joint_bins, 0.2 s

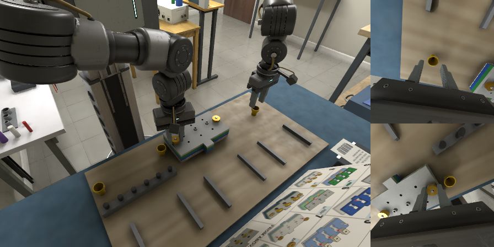R joints 96 6 -110 100 -70 3 29, 473 -53 71, 0 0 -100, -44 -90 0, 25. L joints 103 32 -125 95 -61 9 -36, 549 291 72, 0 0 -100, -13 -99 0, 42. Torso joints 780. Camera 799 -312 554, -52 48 -71, 68 73 -1

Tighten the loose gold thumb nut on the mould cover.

128 128 129 128 128 128 212 0 128 128 128 127 128 128 128 98 128
